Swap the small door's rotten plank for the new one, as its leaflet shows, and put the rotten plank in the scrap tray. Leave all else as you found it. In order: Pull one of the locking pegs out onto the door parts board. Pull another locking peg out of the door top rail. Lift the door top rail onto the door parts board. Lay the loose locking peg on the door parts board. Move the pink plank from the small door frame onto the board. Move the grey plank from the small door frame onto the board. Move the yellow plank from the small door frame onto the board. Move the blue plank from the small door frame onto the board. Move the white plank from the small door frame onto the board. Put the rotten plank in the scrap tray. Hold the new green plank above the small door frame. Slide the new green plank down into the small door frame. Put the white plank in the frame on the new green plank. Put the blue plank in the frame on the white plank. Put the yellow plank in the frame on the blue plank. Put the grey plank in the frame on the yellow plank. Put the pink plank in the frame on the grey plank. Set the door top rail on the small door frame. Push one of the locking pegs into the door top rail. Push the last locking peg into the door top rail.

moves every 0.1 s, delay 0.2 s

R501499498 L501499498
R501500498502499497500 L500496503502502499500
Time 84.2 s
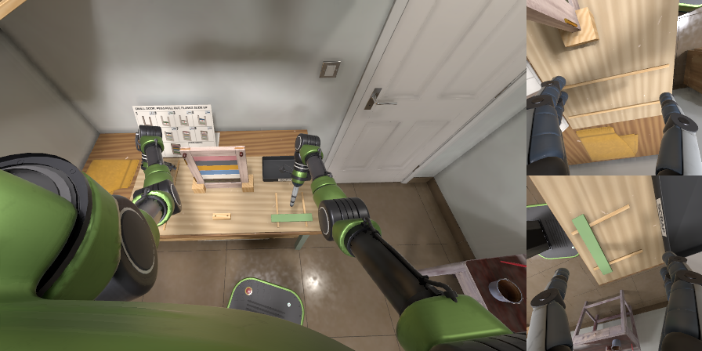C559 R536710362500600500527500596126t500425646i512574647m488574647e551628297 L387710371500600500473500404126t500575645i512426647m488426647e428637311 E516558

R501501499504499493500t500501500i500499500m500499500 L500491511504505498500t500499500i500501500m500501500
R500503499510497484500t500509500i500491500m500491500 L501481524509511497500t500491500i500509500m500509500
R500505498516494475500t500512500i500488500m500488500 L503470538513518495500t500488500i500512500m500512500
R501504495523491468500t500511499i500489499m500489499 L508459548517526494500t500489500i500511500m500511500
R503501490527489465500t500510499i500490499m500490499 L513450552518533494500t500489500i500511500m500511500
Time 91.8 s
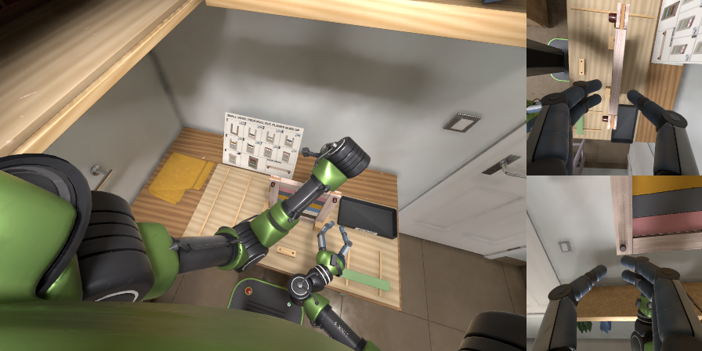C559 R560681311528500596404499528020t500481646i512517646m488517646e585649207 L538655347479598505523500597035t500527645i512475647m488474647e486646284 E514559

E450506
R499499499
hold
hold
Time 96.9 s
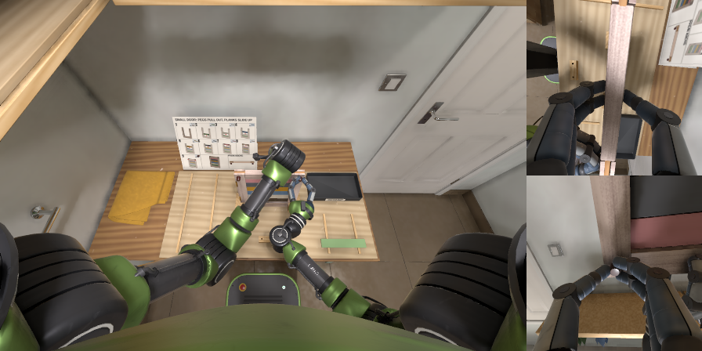C560 R535680347504500600400500504004t500487645i512506646m488508646e571654231 L506679354480598499499500600016t500517644i512483646m488483646e467650271 E500560

R499499484t500521490i500486494m500483492 Lt500485495m500515495
Rt500522489i500485493m500481491 Lt500486495i500516494m500516494
Li500517494
R500500494 Lt500487494i500516494
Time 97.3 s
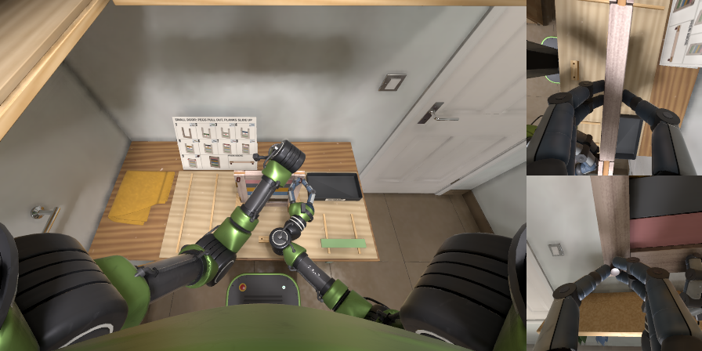C560 R535680344504500600400500504003t500488645i512506646m488509647e573653230 L506679354480598499499501600016t500516644i512482646m488482646e467650271 E500560

Rm500480490 Lt500488495i500514495m500514495
Li500513495m500512495
Lt500488496i500512496m500511496
hold
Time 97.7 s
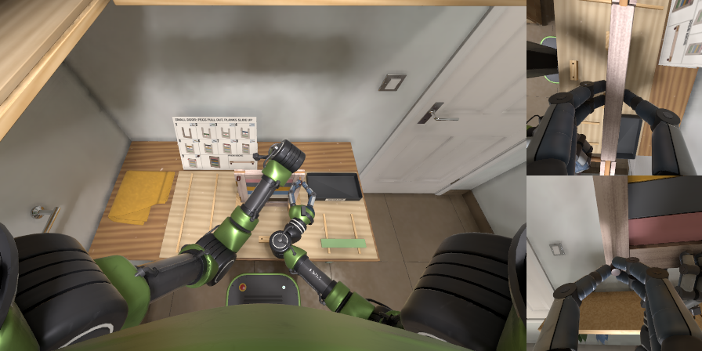C560 R535680343504499600400500504002t500488645i512506646m488509647e574653230 L506679354480598499499500600017t500517644i512483646m488483646e467650271 E500560

R499499497 Li500511496
R499499491
R499499485 Lt500489496m500510497
R498503480497500499500 Li500510496
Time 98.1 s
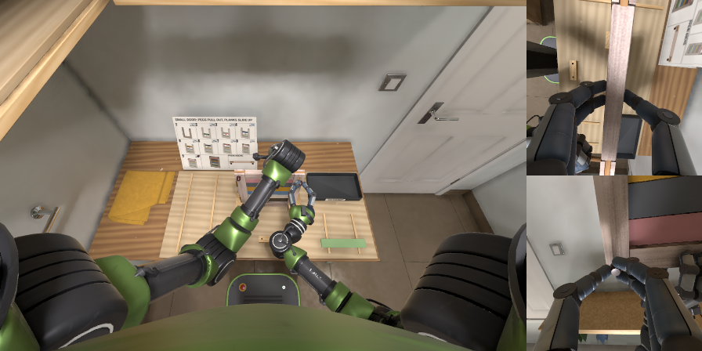C560 R536680342504499600400500504002t500488645i512506646m488509647e574653230 L506679354480598500499500600017t500517645i512483646m488483646e467650271 E500560

R497508478492500498500
R493518480483500495500
R489527483475499493500 Lt500490496
R485535485468497491500 Lm500509497
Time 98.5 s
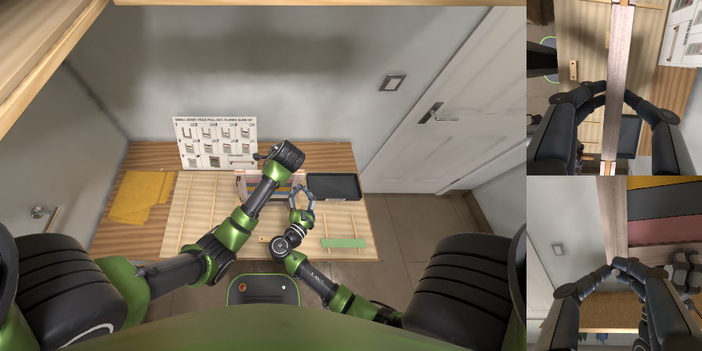C560 R535682337504504600400501504002t500488645i512506646m488509647e578652229 L506679354480598500499500600017t500517645i512483646m488483646e467650271 E500560

R483538484464495490500 Li500509497
R481541482462493490500
R480542480461491490500
R480544478460490491500 Lt500489496i500510496m500510496
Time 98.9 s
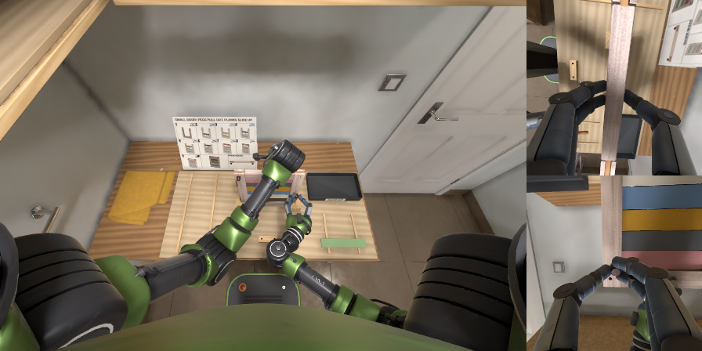C560 R531693332504535594401511500002t500488644i512506646m488509647e578652231 L506679354480598500499500600017t500518644i512483646m488483646e467650271 E500560

R481546476459490492500
R482547476459489493500
R482548475459489494500t500520490m500479489
R482547475459488496500
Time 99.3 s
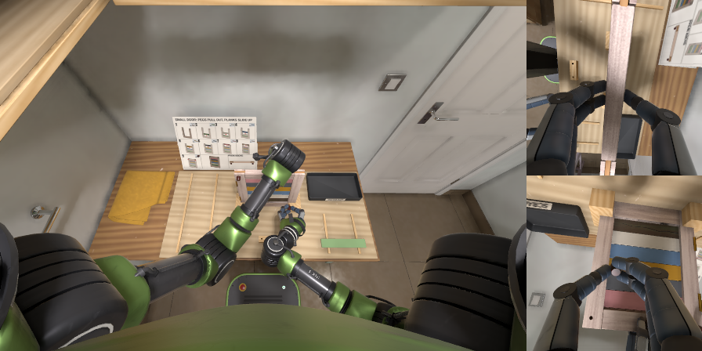C560 R525709324501573568403518481002t500488644i512505646m488509647e575653233 L506679354480598500499500600017t500518644i512484646m488484646e467650271 E500560

R481545475459488498500
R482541476459487500500
R482538478461486502500
R483535481467486503500
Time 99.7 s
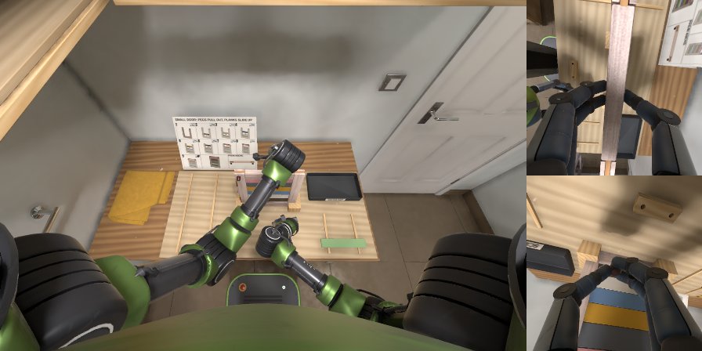C560 R520723317499593536407512465002t500488644i512505645m488509647e568655237 L506679354480598500499500600017t500518644i512484646m488484646e467650271 E500560

R486533484474488504500
R490529489483492503500
R494525493
R496517496
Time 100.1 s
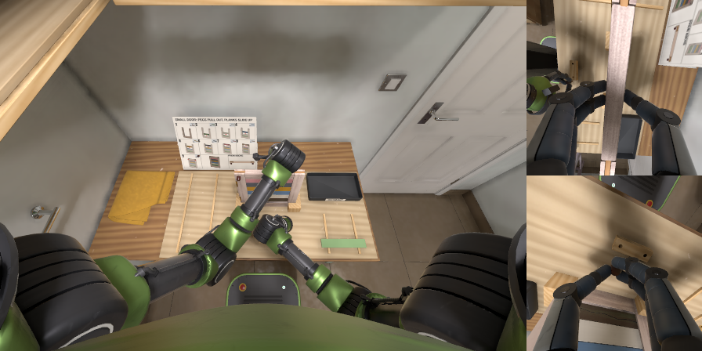C560 R515735310494600500413494451002t500488644i512505645m488509647e561656242 L506679354480598500499500600017t500518644i512484646m488484646e467650271 E500560

hold
hold
hold
hold
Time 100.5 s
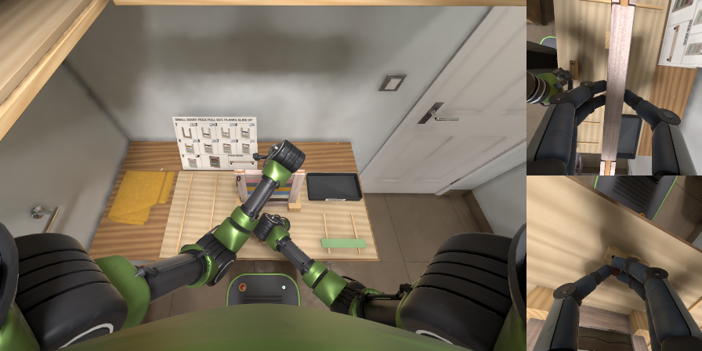C560 R514740309493600496414492450002t500488644i512505645m488509647e560656243 L506679354480598500499500600017t500518644i512484646m488484646e467650271 E500560

hold
Rt500519491i500487494m500478488
R500500500
hold
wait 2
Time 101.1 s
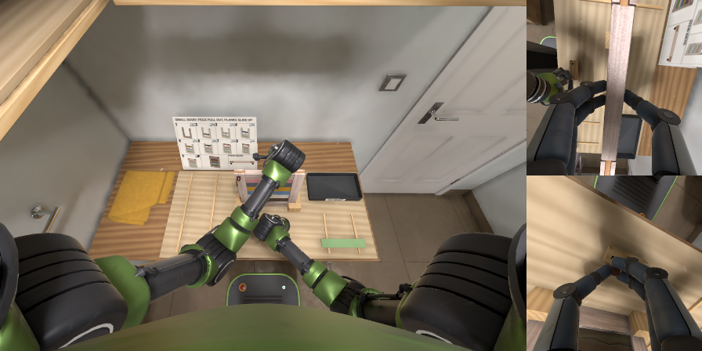C560 R514740309493600496414492450002t500488644i512505646m488509646e560656243 L506679354480598500499500600017t500518644i512484646m488484646e467650271 E500560

R500502499
R500504499
R500506498501500499500
R500507498
R500508498
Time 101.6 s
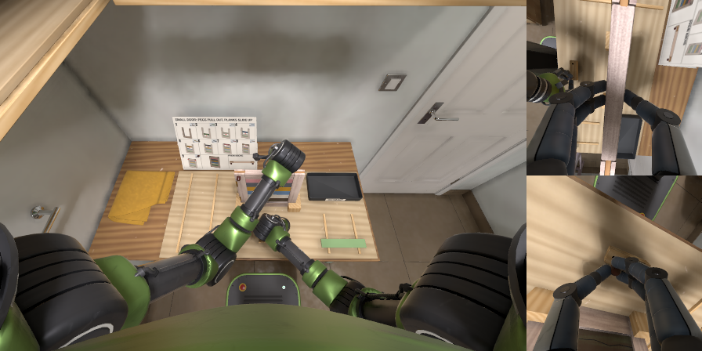C560 R515741309493600496414492450002t500488644i512505646m488509646e560656244 L506679354480598500499500600017t500518644i512484646m488484646e467650271 E500560

R499508498500500500500
hold
R499503499
hold
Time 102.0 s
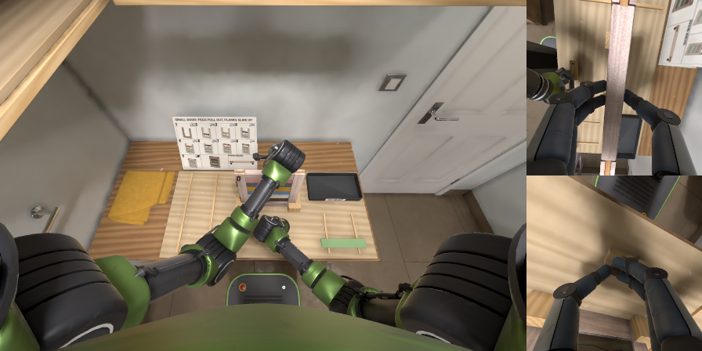C560 R514743309494600497414493450002t500488644i512505646m488509646e559656244 L506679354480598500499500600017t500518644i512484646m488484646e467650271 E500560

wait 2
R500503499
R501507498
R500510498
R500510499t500515494i500491495m500483491
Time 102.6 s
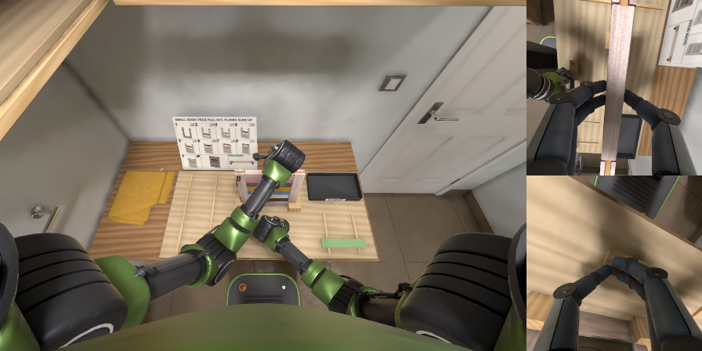C560 R514744309493600496414493450002t500488644i512505646m488509646e559656244 L506679354480598500499500600017t500518644i512484646m488484646e467650271 E500560

Rt500505498i500497498m500494497
Rt500499500i500501500m500501500
Rt500498500i500502500m500502500
R500499499t500497500i500503500m500503500
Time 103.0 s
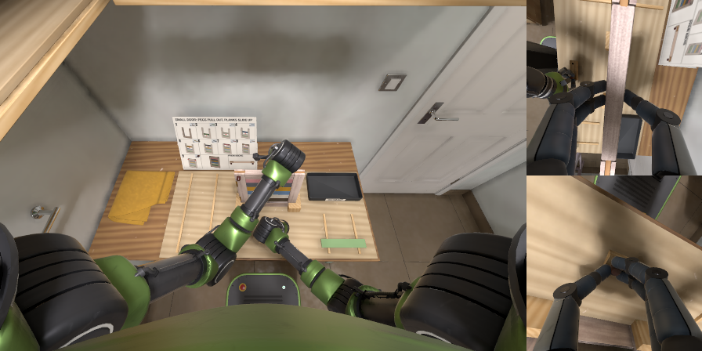C560 R515747309493600496414493450003t500487645i512505645m488510647e558656245 L506679354480598500499500600017t500518644i512484646m488484646e467650271 E500560

R499493499t500496499i500505500m500503499
R499486499t500494500i500512501m500507499
R499480501502499499500t500496501i500513501
R498476504504497497500t500499501i500508501m500504500
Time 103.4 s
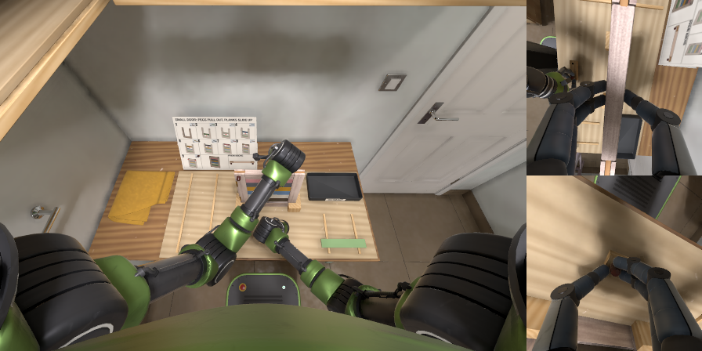C560 R514746309493600497414493450011t500483644i512509645m488514646e559656245 L506679354480598500499500600017t500518644i512484646m488484646e467650271 E500560

R496474510510492493500i500502500
R491473518516487490500
R485469524523483487500i500499500
R479465528527480486500
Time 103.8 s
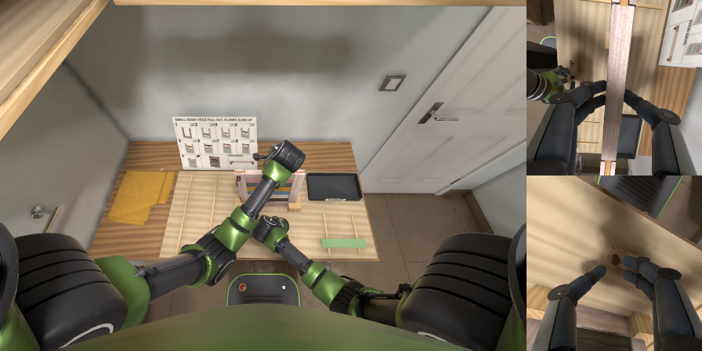C560 R514738312499600504417501444021t500481645i512518646m488518646e560656244 L506679354480598500499500600017t500518644i512484646m488484646e467650271 E500560

R472459528530478486500
R467456525531477487500
R463452521532476487500
R461449516533477488500
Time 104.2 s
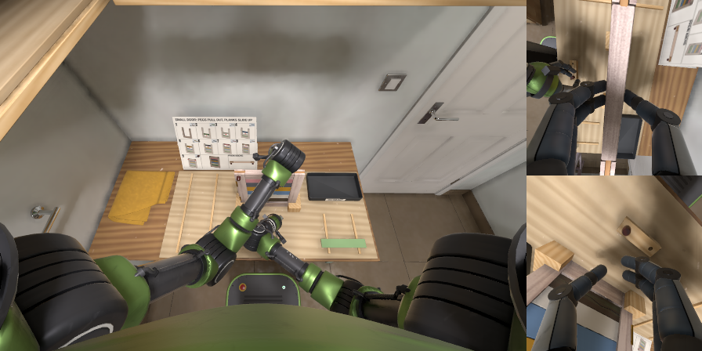C560 R508729320508595530431527433020t500481645i512518646m488518646e559656245 L506679354480598500499500600017t500518644i512484646m488484646e467650271 E500560

R462448513533478487500
R465449511534480486500
R470450512534483484500
R475452512534485483500
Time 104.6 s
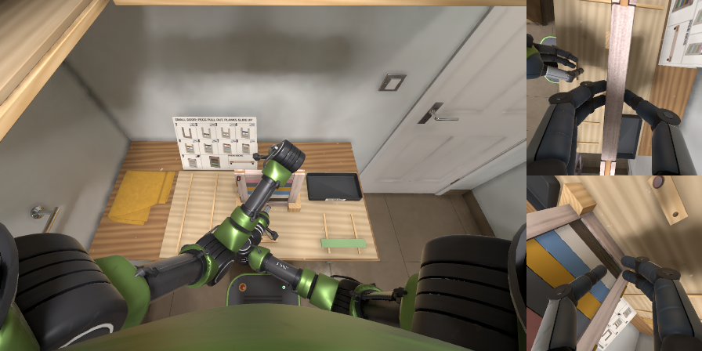C560 R496711327508575565455561435020t500481645i512518646m488518646e559656246 L506679354480598500499500600017t500518644i512484646m488484646e467650271 E500560

R480454514533488481500
R482457515533489480500
R483461514532490478500
R481464512532490478500
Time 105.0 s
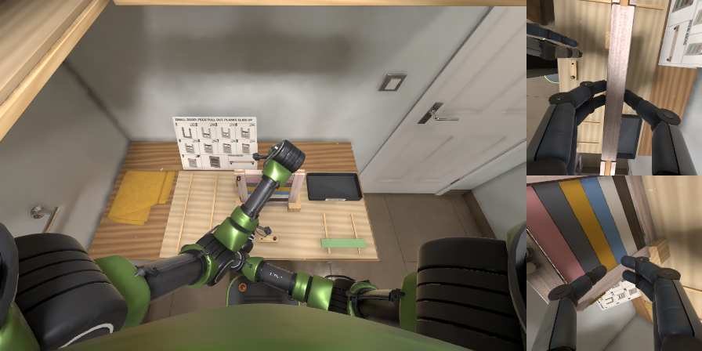C560 R489696332509546588477587457020t500481645i512518646m488518646e556656247 L506679354480598500499500600017t500518644i512484646m488484646e467650271 E500560

R478468509531490477500
R476472507529489478500
R476478507525490480500
R479484508520491484500
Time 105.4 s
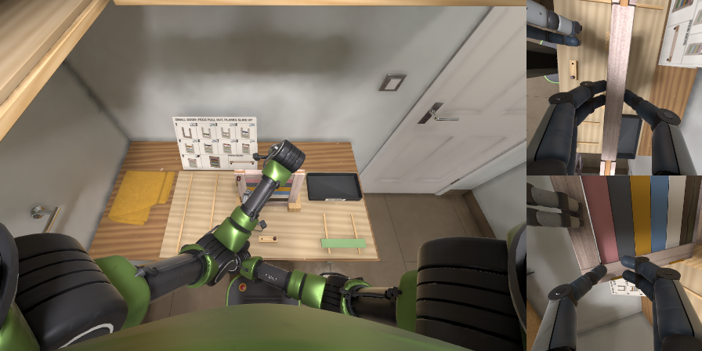C560 R483686335507517598499599483020t500481645i512518646m488518646e551656249 L506679354480598500499500600017t500518644i512484646m488484646e467650271 E500560

R485489511513494490500
R492493513
R496496511503498498500
hold
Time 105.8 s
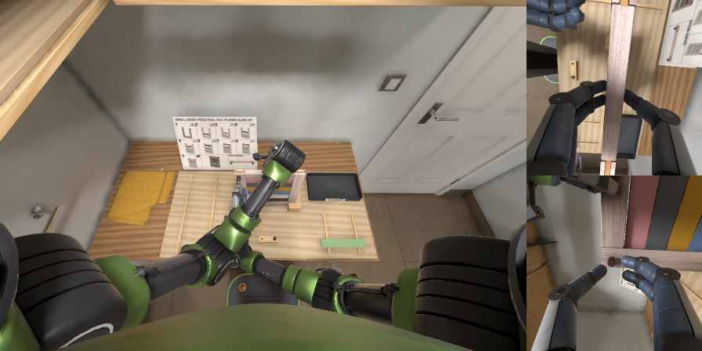C560 R477681338499496600516599504020t500481645i512518646m488518646e546655252 L506679354480598500499500600017t500518644i512484646m488484646e467650271 E500560

hold
hold
hold
R500500503
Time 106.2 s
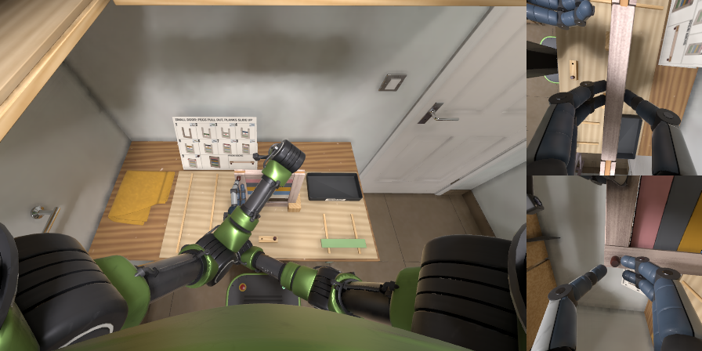C560 R477680341498495600517598506020t500481645i512518646m488518646e546655252 L506679354480598500499500600017t500518644i512484646m488484646e467650271 E500560

R500500507
R500500512
R500500515
R500500513
R500499509
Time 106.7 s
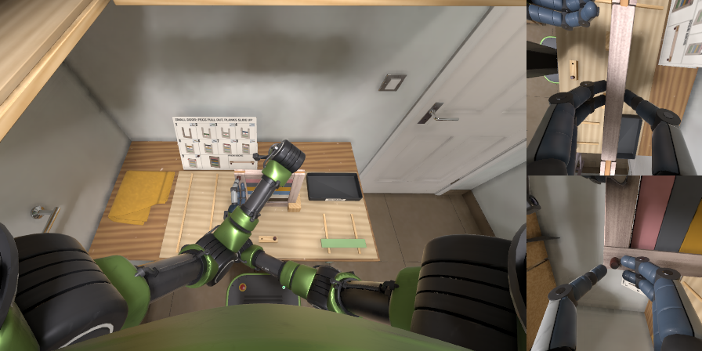C560 R477680344498494600516598506020t500481645i512518646m488518646e544655254 L506679354480598500499500600017t500518644i512484646m488484646e467650271 E500560

hold
R500499501
hold
Rt500504500i500497500m500497500
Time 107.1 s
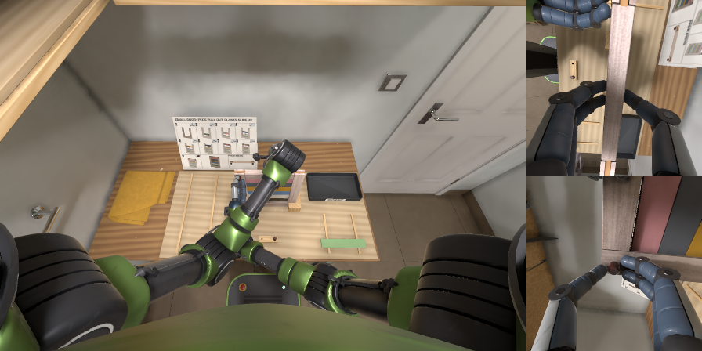C560 R477680346498495600516598506020t500481645i512518646m488518646e543655254 L506679354480598500499500600017t500518644i512484646m488484646e467650271 E500560

Rt500505500i500496500m500496500
Rt500505500i500496500
Rt500500499i500496500m500496500
R500500500t500499499i500496500m500496500
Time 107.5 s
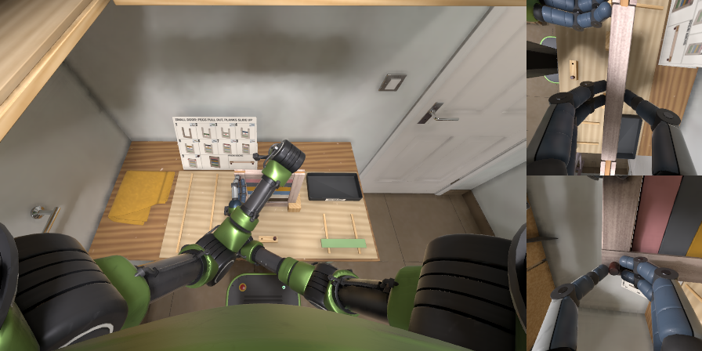C560 R477680347498495600516598506013t500485646i512514646m488515646e543655255 L506679354480598500499500600017t500518644i512484646m488484646e467650271 E500560

Rt500499500i500496500m500496500
Ri500496500m500496500
Rt500499500i500496500m500496500
Ri500496500m500496500
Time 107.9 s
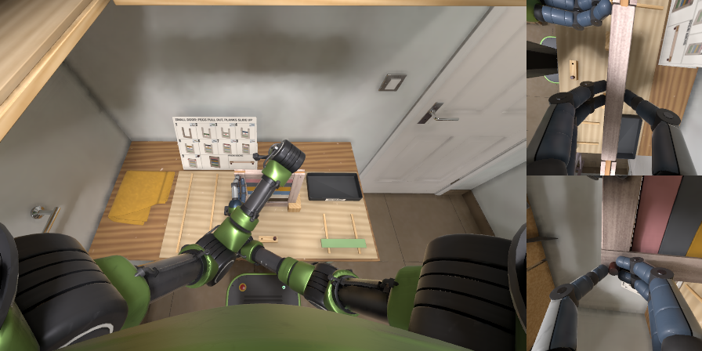C560 R477680347498495600516598506010t500483646i512510646m488510646e543655255 L506679354480598500499500600017t500518644i512484646m488484646e467650271 E500560

Ri500495500m500496500 Li500511496m500511496
Rt500501500i500499500m500501500
Rt500509497i500494497m500494497
Rt500518493i500488494m500488494 Lt500488496
Rt500522489i500483491m500483492
Rt500520490
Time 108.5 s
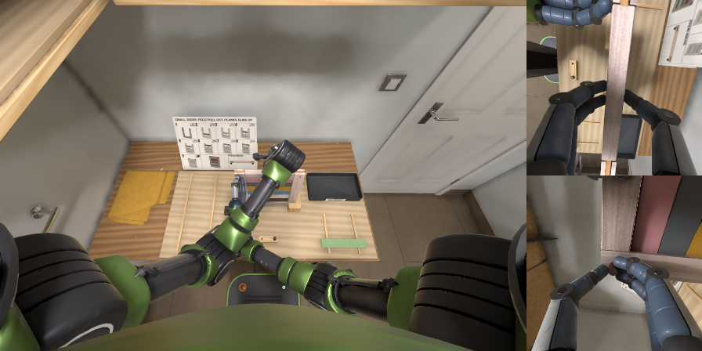C560 R477680347498495600516598506005t500485645i512506646m488508646e543655255 L506679354480598499499500600017t500518645i512484646m488484646e467650271 E500560

Rm500483492
R500500498
R500499494
R500499490
R500499486
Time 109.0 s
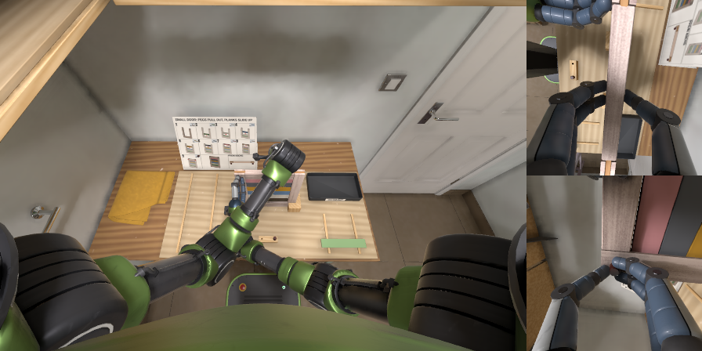C560 R477680347498495600516598506003t500486644i512506645m488507646e543655254 L506679354480598499499500600017t500518645i512484646m488484646e467650271 E500560

R500499484 Lt500490497i500511496m500511496
R500499485
hold
R500499494500500500500 Lt500492497m500511496
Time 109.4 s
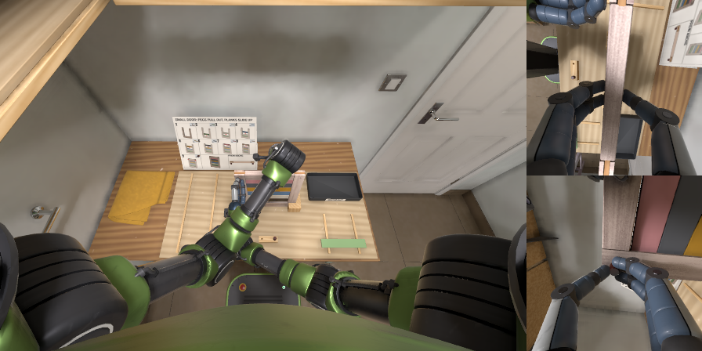C560 R477680343498495600517598505003t500487644i512506645m488507646e545655253 L506679354480598499499500600017t500517645i512483646m488483646e467650271 E500560

Li500510496
Lt500492497i500509497m500509497
hold
hold
hold
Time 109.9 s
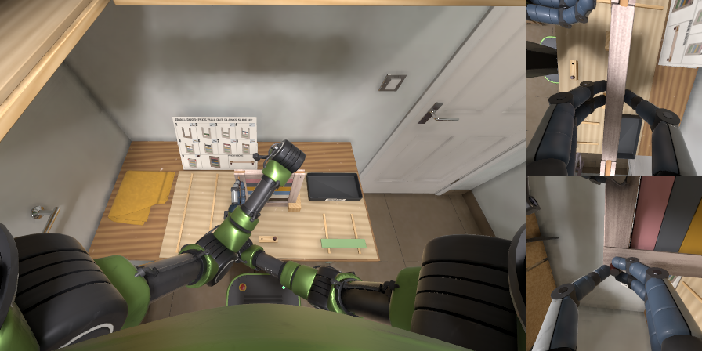C560 R477680342498495600517598505003t500487644i512506645m488507646e545655253 L506679354480598500499500600017t500518645i512483646m488484646e467650271 E500560

R500499498
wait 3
R500499493
R500499487
R502500482498501501500
R506503481495502504500
R513509485489505509500
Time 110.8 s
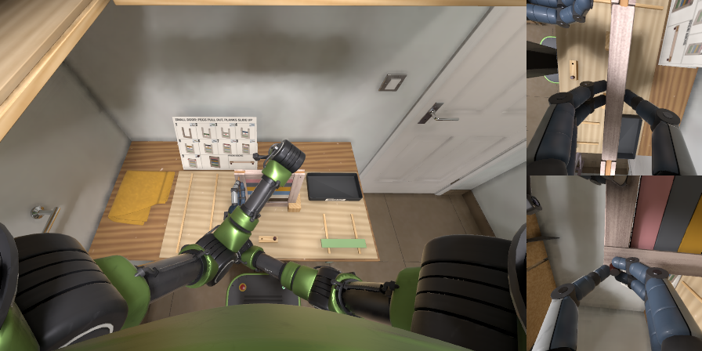C560 R477680339498495600516599505003t500487644i512506645m488507646e547655252 L506679354480598500499500600017t500518645i512484646m488484646e467650271 E500560

R519514490483508514500
R523520493477510518500
R523524494473510521500
R519529492471510522500
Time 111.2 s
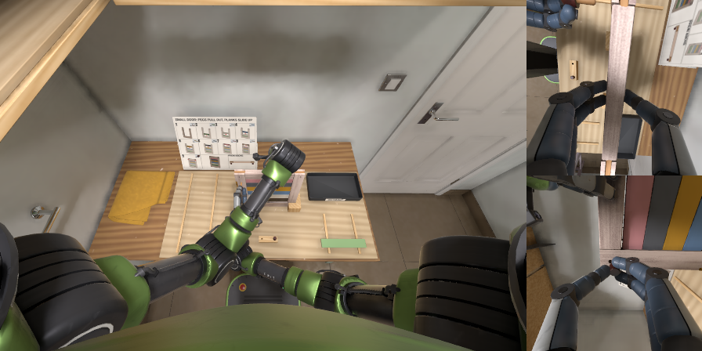C560 R481683336503507600507599493002t500487644i512506645m488507646e551656249 L506679354480598500499500600017t500518645i512484646m488484646e467650271 E500560

R515533489470509522500t500518492m500482491
R512536485469510522500
R512539482469511522500
R512541481468513521500
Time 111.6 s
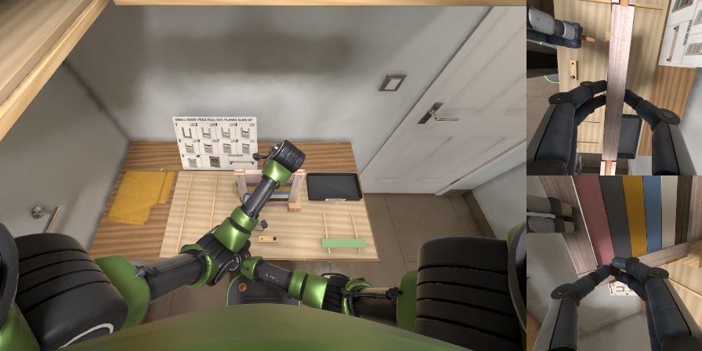C560 R488694333508542590480590460002t500487644i512505645m488507646e555656247 L506679354480598500499500600017t500518645i512484646m488484646e467650271 E500560

R514544482468515519500
R517545482467517518500
R520545481467518516500
R521543480467520515500
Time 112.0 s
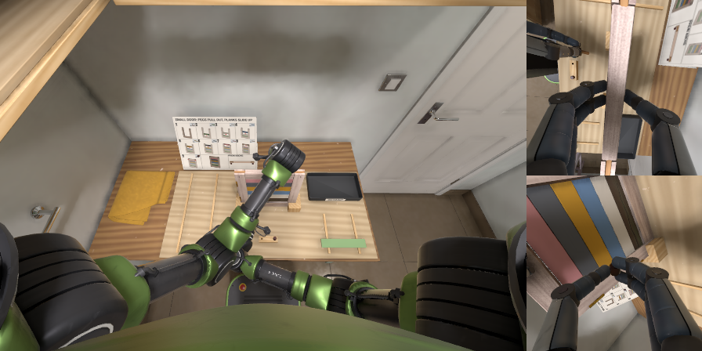C560 R491706329508568573459569440002t500487644i512505645m488507646e556656247 L506679354480598500499500600017t500518645i512484646m488484646e467650271 E500560

R520542478467521514500
R517538476468522514500
R514535474468522514500
R509531473468522514500
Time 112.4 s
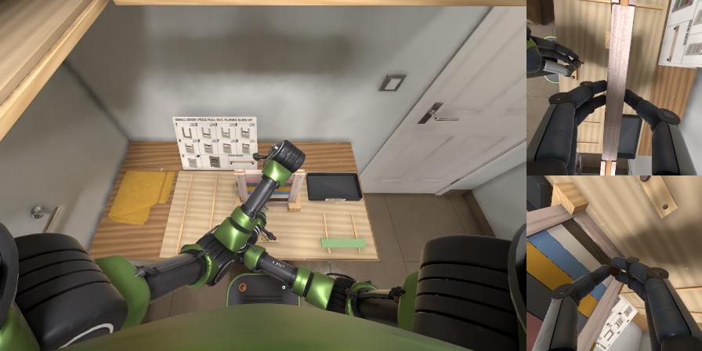C560 R498721322507590544437538432002t500487644i512505645m488507646e556656247 L506679354480598500499500600017t500518645i512484646m488484646e467650271 E500560

R505528473469521514500
R500527476474517512500
R497526481479513510500
R497525487487508506500
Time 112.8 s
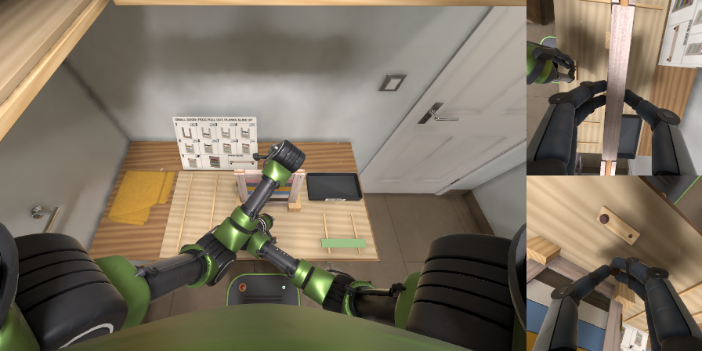C560 R501731314500599511419507442002t500487644i512505645m488507646e554656249 L506679354480598500499500600017t500518645i512484646m488484646e467650271 E500560

R498522493
R499515497
hold
hold
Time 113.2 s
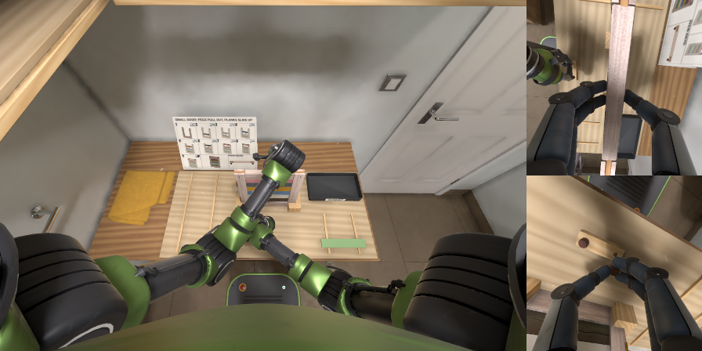C560 R500738309494600497414493449002t500487644i512505645m488507646e552656251 L506679354480598500499500600017t500518645i512484646m488484646e467650271 E500560

hold
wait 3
R499502498
R498504497
R497505497t500517492i500485493m500481490
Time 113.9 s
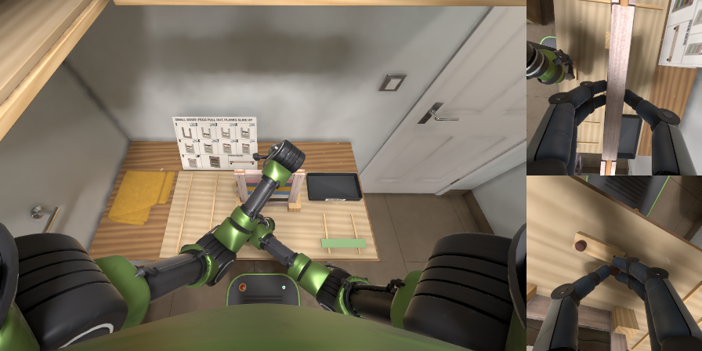C560 R500740309494600496414493449002t500487644i512505645m488507646e552656251 L506679354480598500499500600017t500518645i512484646m488484646e467650271 E500560

R498503497
hold
hold
hold
